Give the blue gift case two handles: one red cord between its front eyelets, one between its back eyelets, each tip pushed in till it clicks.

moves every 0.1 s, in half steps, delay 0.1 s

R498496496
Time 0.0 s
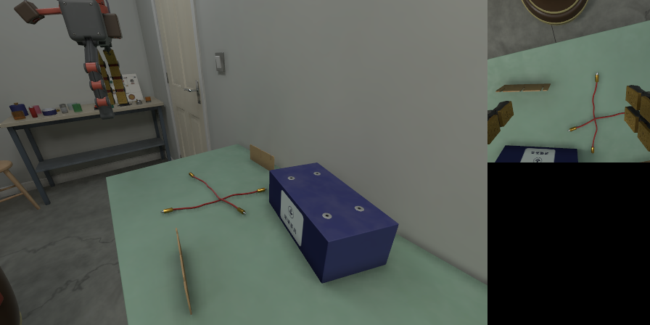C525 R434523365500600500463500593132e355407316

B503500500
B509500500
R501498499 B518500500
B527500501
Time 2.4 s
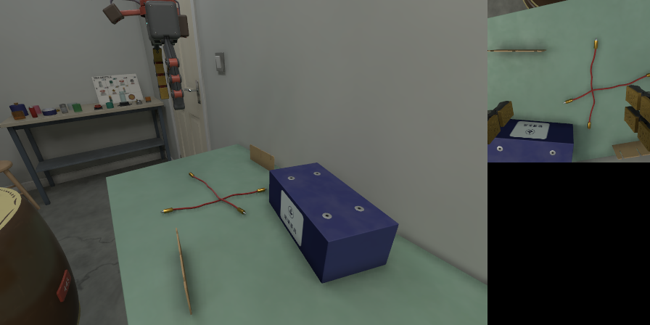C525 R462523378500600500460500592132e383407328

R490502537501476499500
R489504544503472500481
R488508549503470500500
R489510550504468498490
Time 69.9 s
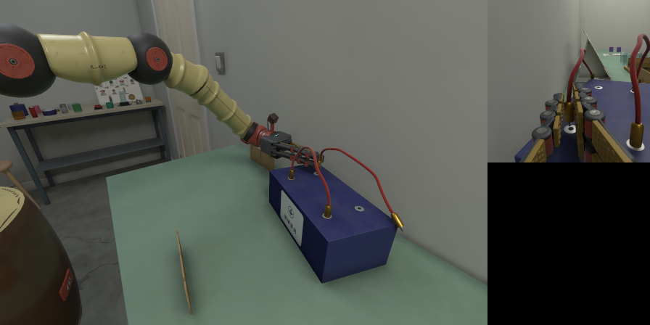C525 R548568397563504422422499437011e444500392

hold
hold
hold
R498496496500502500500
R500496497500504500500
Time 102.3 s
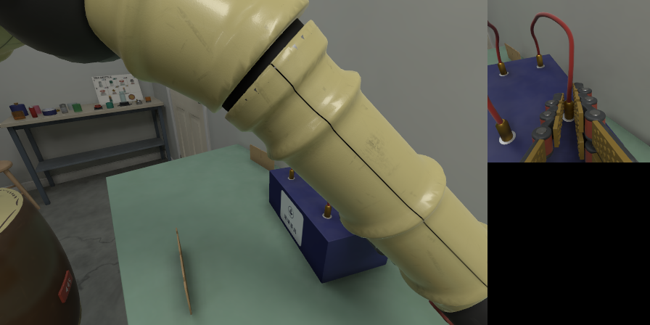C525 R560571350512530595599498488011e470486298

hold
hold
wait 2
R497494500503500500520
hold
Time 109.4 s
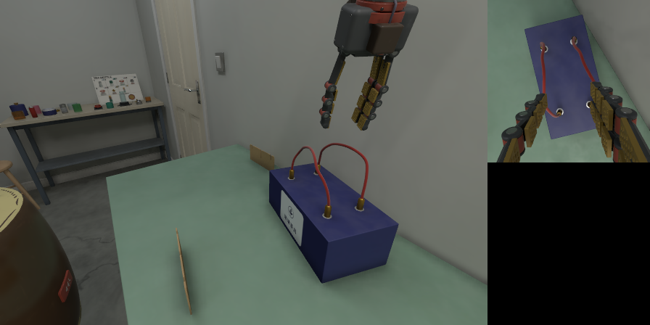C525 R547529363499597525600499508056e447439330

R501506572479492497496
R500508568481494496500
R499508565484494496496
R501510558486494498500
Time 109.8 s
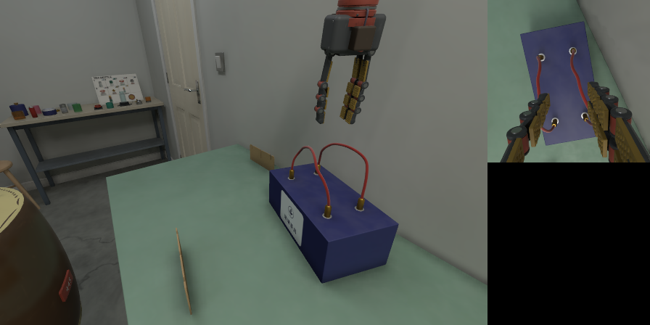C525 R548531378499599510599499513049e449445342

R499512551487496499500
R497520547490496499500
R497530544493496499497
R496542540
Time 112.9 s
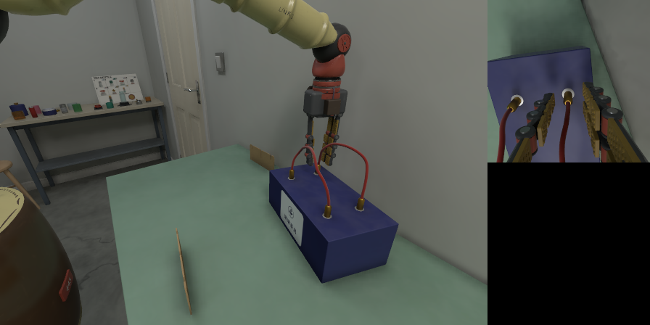C525 R549567395501600499598500518037e457465355

R496508499
R497508500
R497510500
R497510497
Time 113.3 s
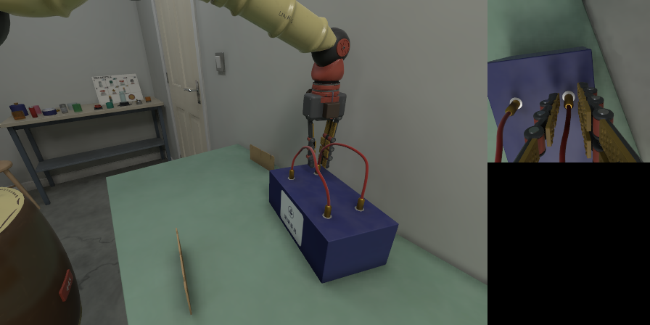C525 R549569396501600499598500518024e457466356

R497510497
R497508497
R496506499
R496504499
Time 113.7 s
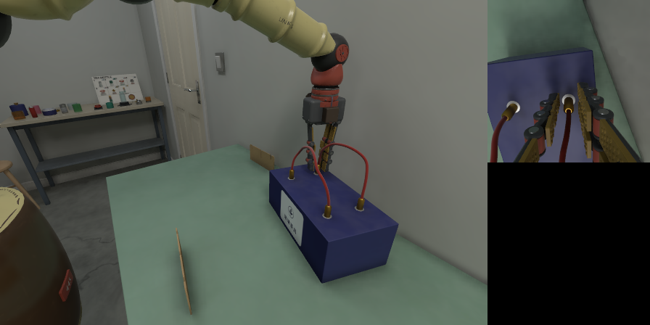C525 R549572396501600499598500518024e457467356

R497502497
hold
hold
hold
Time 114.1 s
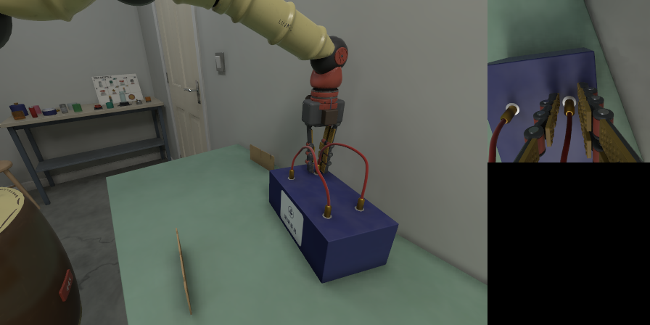C525 R548573396501600499598500518024e457467356

R497496497501500499483
hold
hold
hold
R500496497
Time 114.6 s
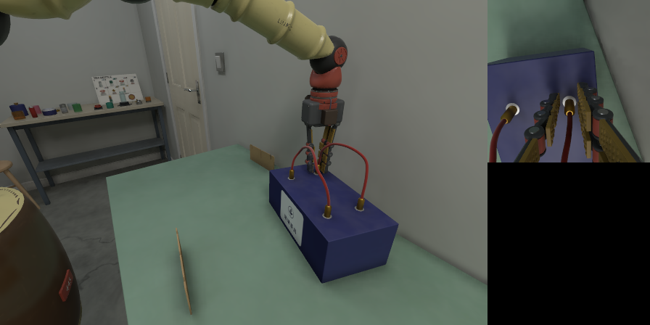C525 R548573396501600500598499518021e457467356

hold
hold
hold
hold
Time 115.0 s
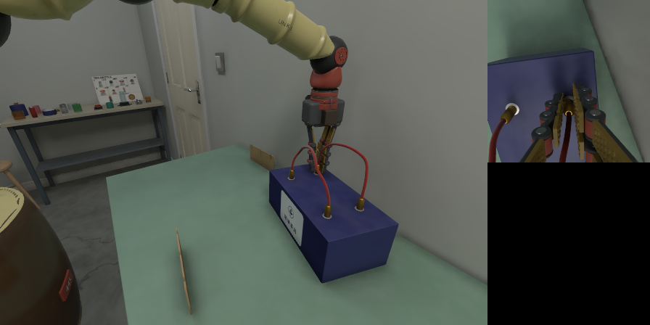C525 R548573396501600500598499518012e457467356

hold
hold
hold
R497496497500500500500
R499498499
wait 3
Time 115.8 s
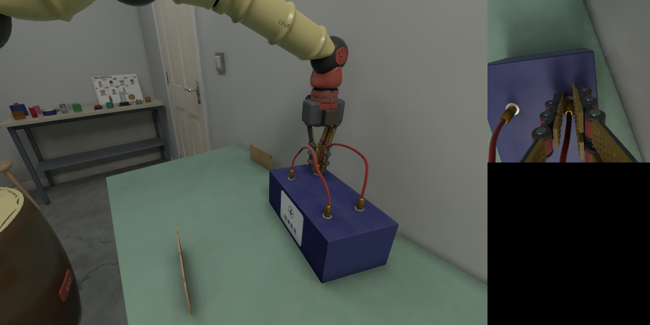C525 R549573396501600499598499518011e457467356

R500500497
hold
R500502497
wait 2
R499504499
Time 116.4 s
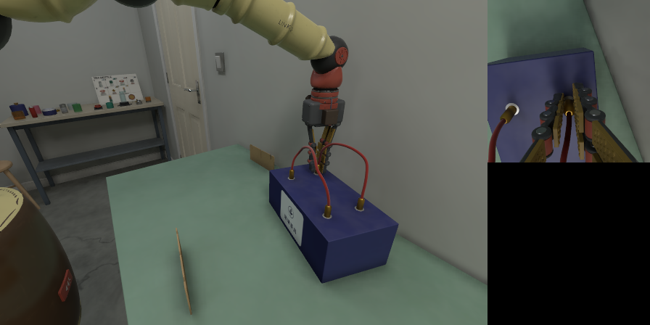C525 R549573396501600499598500518011e458468356

R497504497
R497506497
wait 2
R498506496
hold
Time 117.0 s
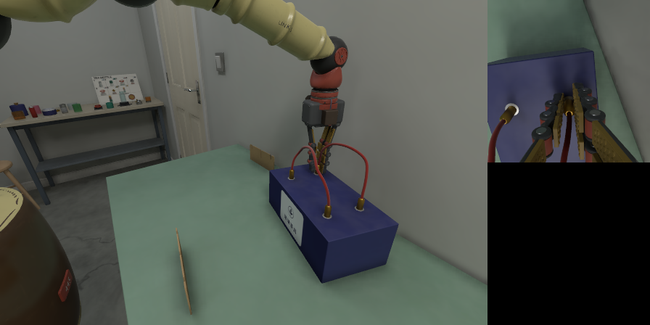C525 R549573396501600499598499518011e458468356

R498506496
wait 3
R498506496
hold
R498508496
hold
R500508497
hold
R500510494
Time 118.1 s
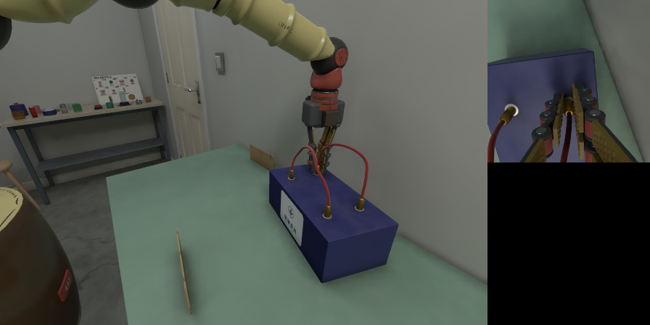C525 R549573396501600499598500518011e458469356

hold
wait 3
R498508496
R498506496
R498502496
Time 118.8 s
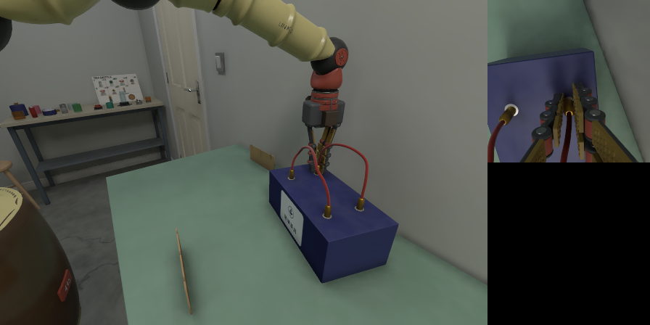C525 R549573396501600499598500518011e458469356

R498500496
R498498496
R497496497
R497494497
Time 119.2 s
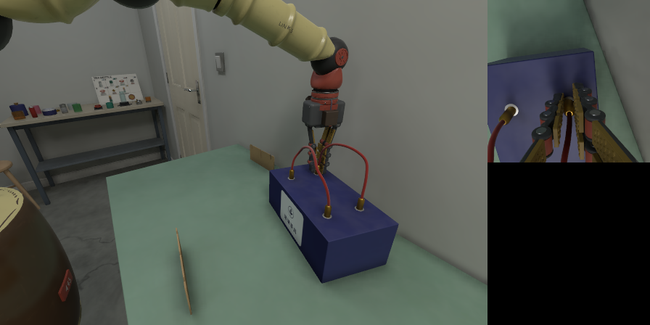C525 R549573396501600499598500518011e458468356

hold
R496492496
hold
hold
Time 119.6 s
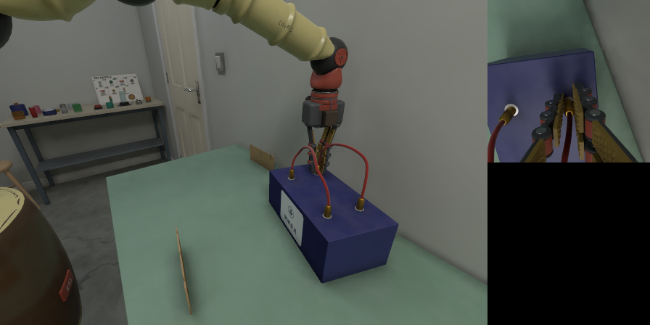C525 R549573396501600500598499518012e457467356

hold
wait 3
R497490497
R498488496
hold
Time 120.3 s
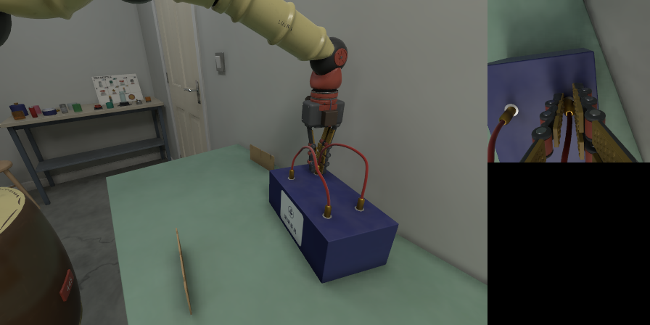C525 R549573396501600500598499518012e457467356

R498486496
hold
hold
hold
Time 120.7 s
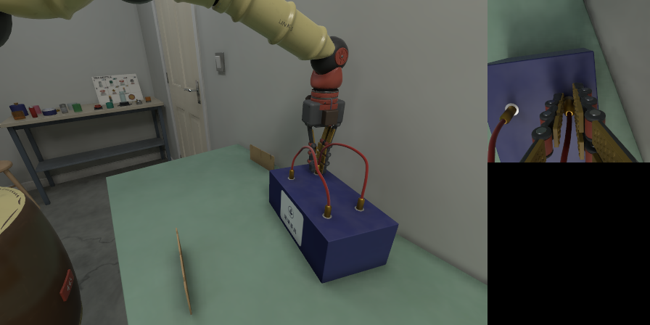C525 R549573396501600500598499518012e457466356

hold
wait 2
R497488497
hold
hold
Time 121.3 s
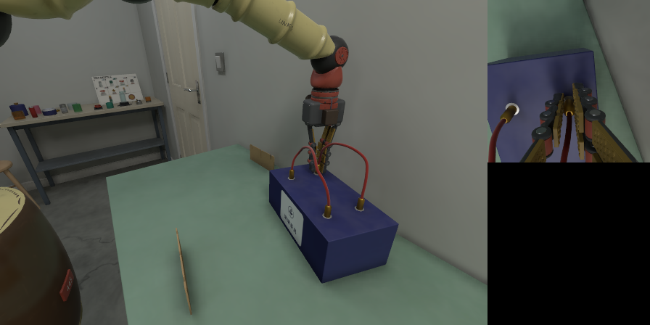C525 R549572396501600500598499518012e457466356

R497490497
hold
hold
hold
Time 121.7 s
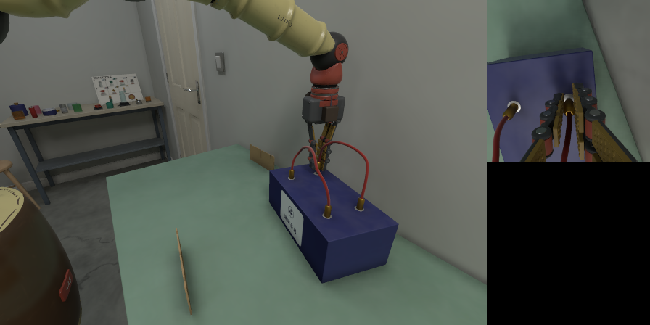C525 R549571396501600500598499518011e457466356

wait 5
R498496496
hold
R497494497
hold
R499492499
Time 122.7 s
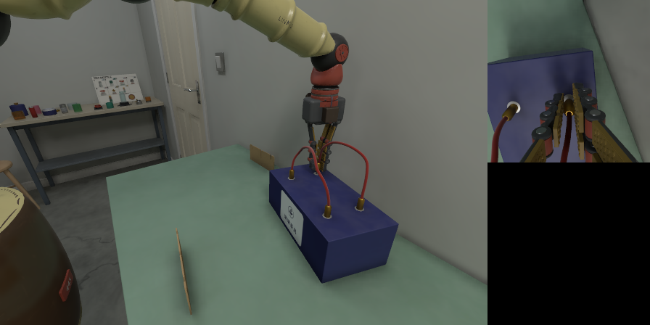C525 R549571396501600500598499518011e457466356

hold
hold
hold
hold
R497496494
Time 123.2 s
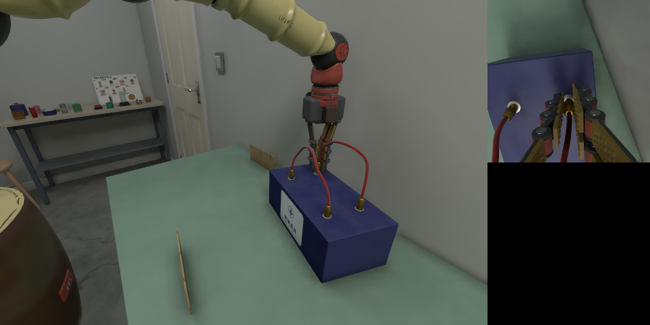C525 R549571396501600500598499518011e457466356

hold
R496498496
R497500497
hold
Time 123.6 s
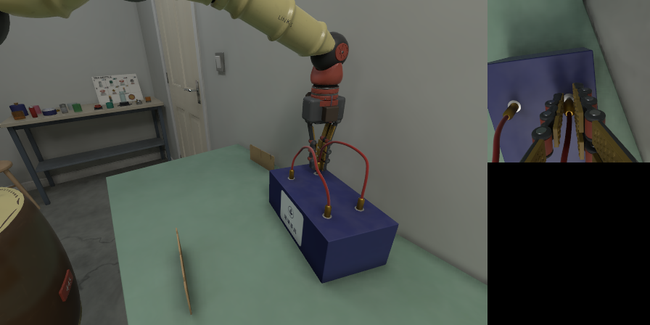C525 R548571396501600500598499518012e457466356

R499500499
R497500497
R498502496
R498502496
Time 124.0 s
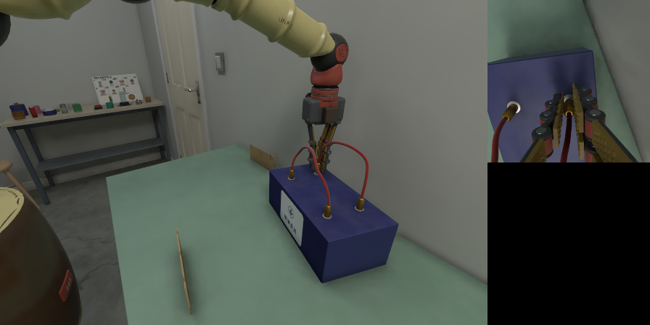C525 R549571396501600499598499518012e457466356

R500502497
R498502496
hold
R498504496
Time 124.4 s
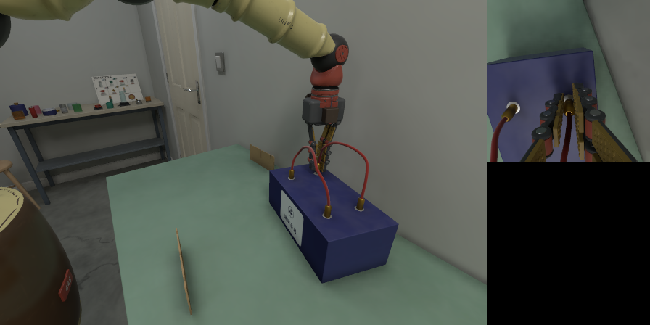C525 R549572396501600500598499518011e457467356

R497504497
R497504497
R497506497
hold
R497506497
R497508497
hold
R497508497
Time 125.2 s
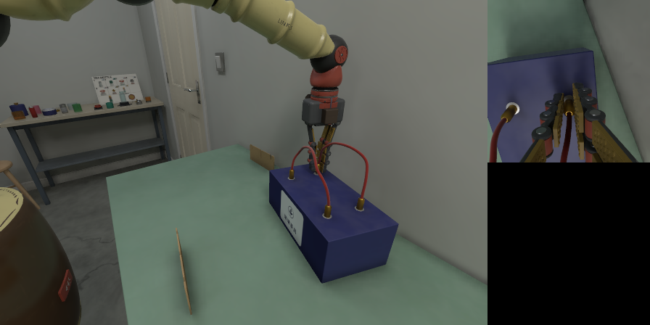C525 R549572396501600499598499518011e457468356

R497508497
R497510497
hold
R497512497
hold
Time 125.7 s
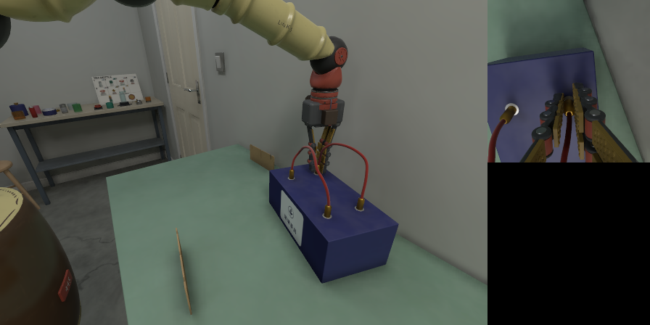C525 R549573396501600499598499518011e458468356

hold
R497506497
hold
R497508497
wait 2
R497506497
R497502497
hold
R497500497500500500524
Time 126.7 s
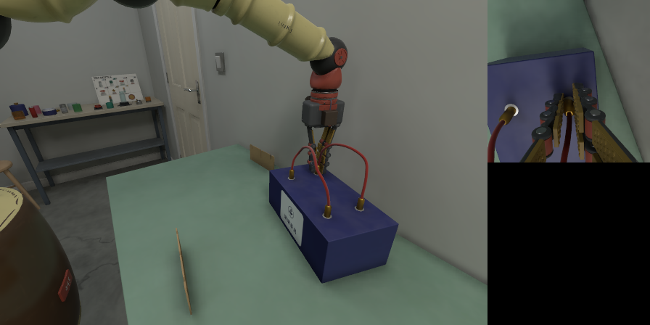C525 R549573396501600499598499518011e458468356

hold
hold
hold
hold
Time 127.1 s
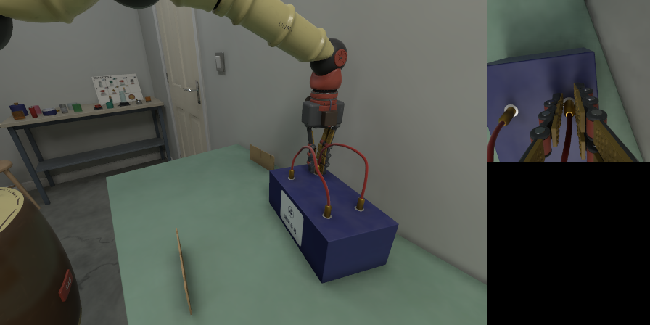C525 R548574396501600499598500518017e458468356

hold
hold
hold
hold
hold
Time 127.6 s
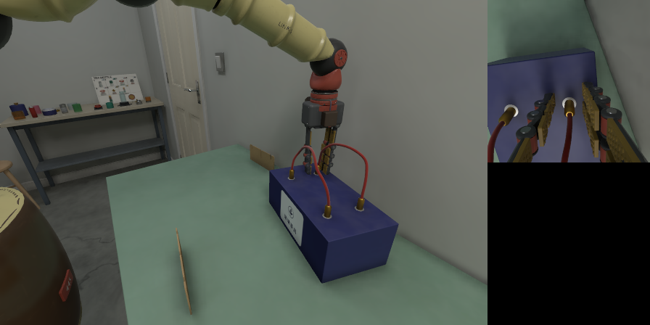C525 R548574396501600499598499518036e457468356

R498494496
R497488497
R497478497500500500505
R496466499
R497456497500500500503
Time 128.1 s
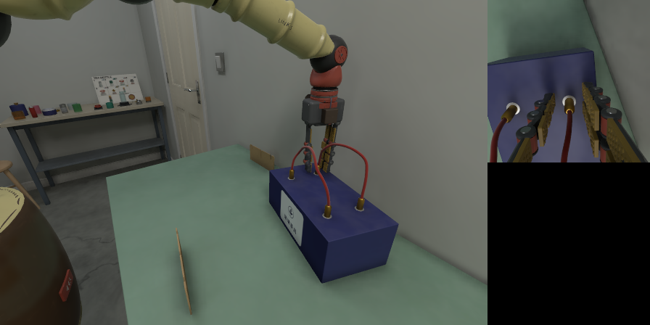C525 R548571396501600499598499518036e457466356

R497444497
R499436499501500501505
R497430500
R496432502500500500504
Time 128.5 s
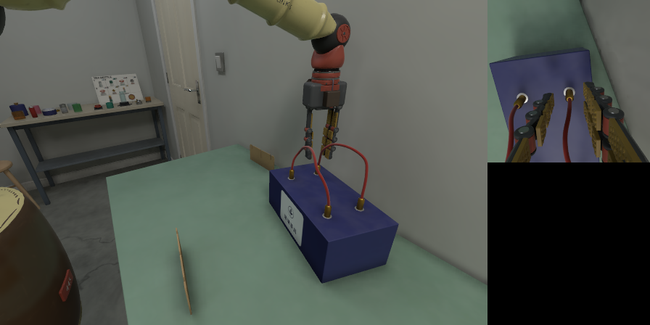C525 R548561396501600499598499518039e455462355

R494428500
R490424499500500500506
R490426496
R487432496
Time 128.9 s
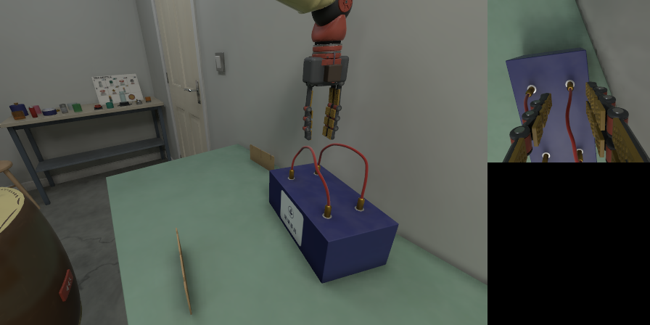C525 R547546397501600499598499518045e453457355

R484442496
R481452496500500500509
R473460494
R467460491500500500514
